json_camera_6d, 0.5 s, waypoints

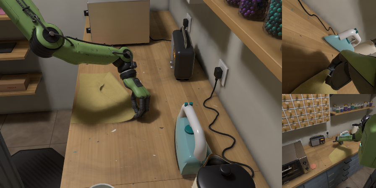R -13 72 1044, -16 93 32, 79 32 -53, 1, tips 16 43 120, 21 58 123, 4 62 124, -13 61 122. Camera 692, 0 -80 -59
{"arm": {"position": [-0.013, 0.072, 1.044], "rotation": [0.595, -0.170, 0.785, 0.787, 0.320, -0.527], "gripper": 0.001, "thumb": [0.016, 0.043, 0.120], "index": [0.021, 0.058, 0.123], "middle": [0.004, 0.062, 0.124], "ring": [-0.013, 0.061, 0.122]}}

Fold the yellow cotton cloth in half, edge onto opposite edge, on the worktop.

{"arm": {"position": [-0.018, 0.070, 1.048], "rotation": [0.589, -0.174, 0.789, 0.792, 0.317, -0.521], "gripper": 0.000, "thumb": [0.016, 0.049, 0.119], "index": [0.021, 0.053, 0.123], "middle": [0.004, 0.057, 0.124], "ring": [-0.013, 0.056, 0.122]}}
